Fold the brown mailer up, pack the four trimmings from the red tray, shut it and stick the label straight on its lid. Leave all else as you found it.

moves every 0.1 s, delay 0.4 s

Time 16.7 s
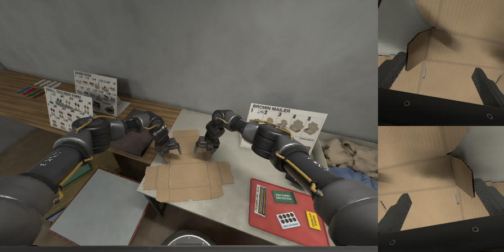C548 R521688367479598499598521507098e568598323 L474688363521598502598479508101e422592324 E500548

R493512499499500511500 L508512500501500489500
R492517500499500506485 L509518501500500495485
R491517500500500502500 L509518501
R492516500500500501490 L508516501500500499490
R492515499 L508514500
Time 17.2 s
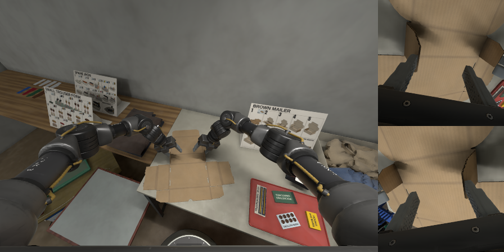C548 R516685366455589497589546507065e576601320 L480685363546589504589454507065e411596320 E500548

R492514499 L508514500
R493515499 L507515500
R492514499 L508514500
R492515499e468499498 L507513501
R493513500e467499496 L507512501
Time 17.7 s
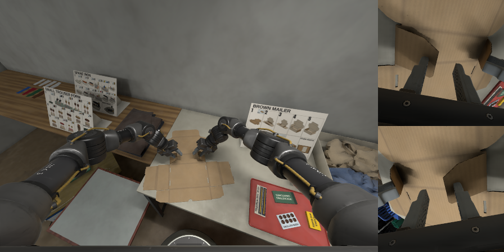C548 R511693365450586496586551506040e567604318 L484693363550586503586450507040e417601318 E500548

Re476500497 L504508500
hold
hold
R499502501500500500500
L501502500500500500500
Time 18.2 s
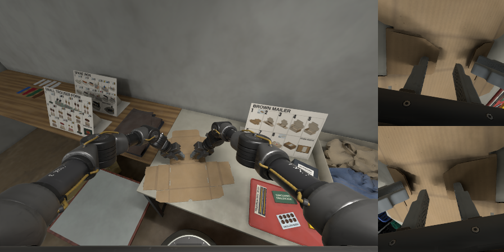C548 R508701365450586496586551506040e552604317 L487700364550586504586450507040e425605317 E500548

hold
hold
R504496500500500499500e523501503 L496495500499500501500
R509488500500500497500e543502504 L490487499499500503500e484487505
R514480502501500496500e548502503 L486481500500500504500
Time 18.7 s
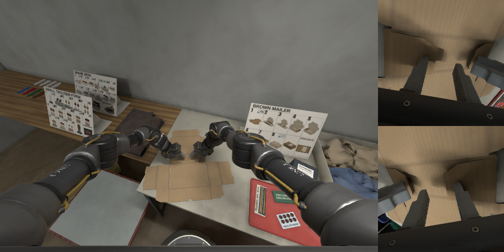C548 R508700365450587496587550506040e549603318 L488700364550587504586450507040e426605317 E500548

R515478502501500496500e539500501 L487479499500500505500
R518474500501500494540 L484476497499500507540
R524467498501500489540 L476467495499500511540
R533466494501500486540 L467467489499500514540
R542476485501500485539 L460476478499500515535
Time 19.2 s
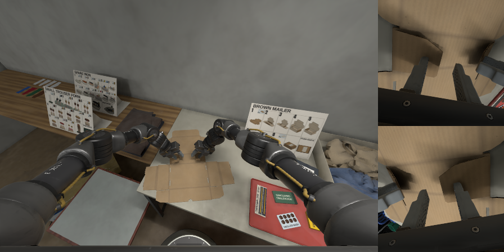C548 R511697365454589496588546506040e562604318 L484696363546588504588453507040e421601318 E500548

R548490476500499485539e540494494 L457490468498501515535
R549499471500499486500e540491494 L456499464498501514500
R548506468500500487500e538486496 L457507462498500513500
R545513466500500488500e535489493 L459513461498500512500
R539521469500500490500e526499490 L465520463499500510500
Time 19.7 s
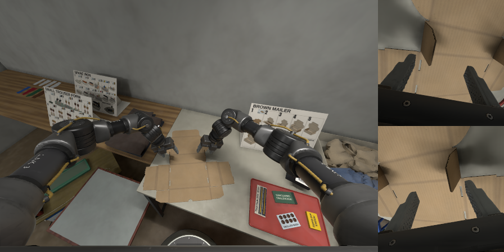C548 R525683363471596499596529507079e581601318 L471683359529596503595471508084e409591320 E500548

R533531474500500492500 L472530470499500508500
R523530483500500495500 L480531479499500506500e497514492
R512518491 L490519490
R503505499
R500501500
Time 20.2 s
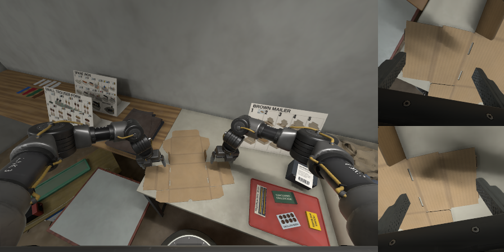C548 R548687348492600500599508507105e599597315 L451686341508600501599492508105e396590316 E500548

hold
hold
hold
R500515500 L500515500
R500529500 L501529500
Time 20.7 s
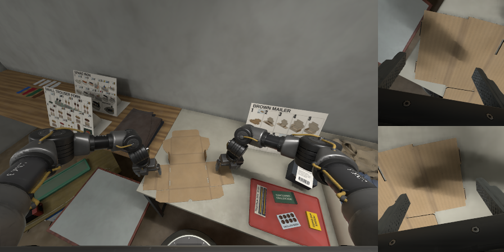C548 R554694343497600500600503507105e602601312 L445694335503600500600497508105e395594314 E500548

R499530499 L501530499
R498520500 L502520500
R498511500 L502511500
R498507499 L502507499
R495503499 L505502500
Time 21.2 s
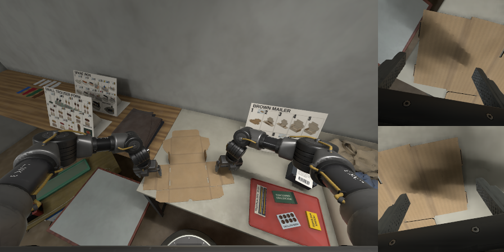C548 R554700343497600500600503507105e600604311 L445700335503600500600497508105e397597313 E500548

R491501499 L509501501
R488501499 L511501501
R489501500 L511501502
R492500500 L509500501
R492498500 L508498501
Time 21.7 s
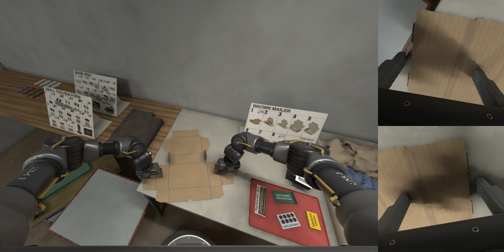C548 R553706343497600500600503507105e596607310 L447706335502600500600498508105e400601312 E500548

R493495500500500501500 L508495501
R492491500 L508491501e501493504
R491488499 L509488501
R490486499 L510486500
R489486499500499504500 L512486500500500496500
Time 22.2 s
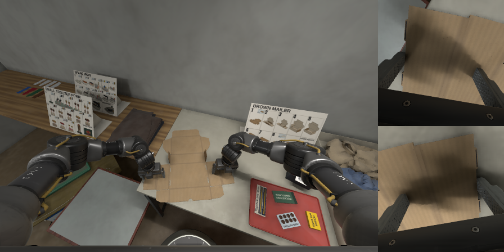C548 R550706343498600500600502507107e594607311 L449706335501600500600499508107e403601313 E500548

R488486500499500506500 L513485501501500494500
R487484500499500511500 L514484501501500489500
R486482499499500515500 L515482501501500484500
R485480499499499520507e528494491 L516480501501500480507
R484479499498499522500 L517479501501500477500
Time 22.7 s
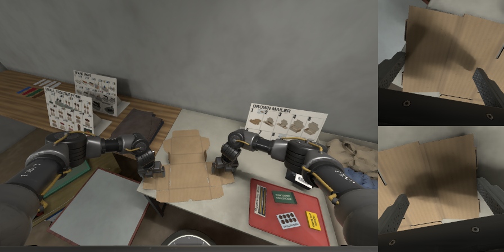C548 R549701343499600500600501507107e595605312 L450701335501600500600499508108e402598315 E500548

R483480499498500523500 L517480501502500476500
R484482499498500523500 L517482501502500476500
R484484499498500524500 L517483501501500476500
R485485499498500523514 L516485501501500477500e479503481
R486487499499500522500 L515487501501500478514
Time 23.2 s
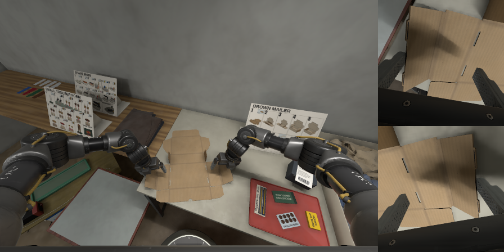C548 R546691343478597498597523507106e606602310 L454691336522598502597478508107e390595311 E500548

R486489499499500520495 L514489501502500481500
R483492499499500515500 L517492502502500485495
R480494499499500510500 L519493502501500490500
R485496499 L515496501
hold
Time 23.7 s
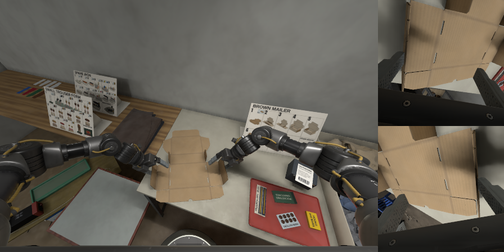C548 R539682342445583496583555506110e615603302 L460682336555583504583445507110e378595301 E500548

L502500500500500499500
hold
hold
hold
hold
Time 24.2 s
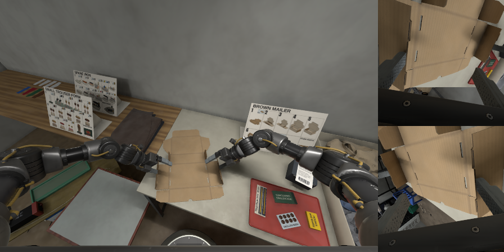C548 R532679341434575495574567505105e615606300 L467679336566575505575434506105e378598298 E500548

R510510500501500489500 L489510499499500511500
R523519501502500477500 L477519497498500523500
R537521499502500472500 L464521493498500528500
R545519492502500473500e501488508 L458520485499500528500e505488512
R536513475503500478500e512493496 L468513470501500522500
R520507456505500484500e517501486 L487507454502500516500
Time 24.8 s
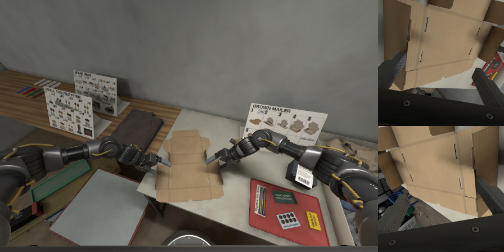C548 R535682342441581496580559506105e615605301 L464682336559581504580441507105e378598300 E500548

R502504445506500490500e513509482 L505504444503500511500
R490504446505500491500 L518504448504500510500
R471509465502501490500 L534509470502500510500
R458514485500501489500 L544514491499499511500
R467511499499500492500 L533511504498499508500
